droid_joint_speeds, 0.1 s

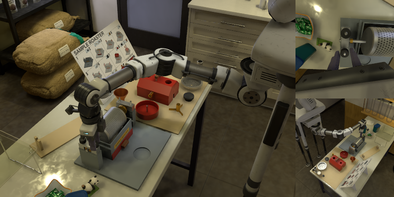R joints -13 101 -89 70 -80 94 61, 647 469 145, 0 0 -100, 39 -92 0, 31. Torso joints 685. Base. Camera 73 991 947, 43 -66 -62, -84 -55 0

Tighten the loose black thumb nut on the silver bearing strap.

[-0.05, -0.04, 0.04, -0.07, -0.07, 0.09, -2.06, 0.72, 0.000, 0.000, 0.000, 0.00]
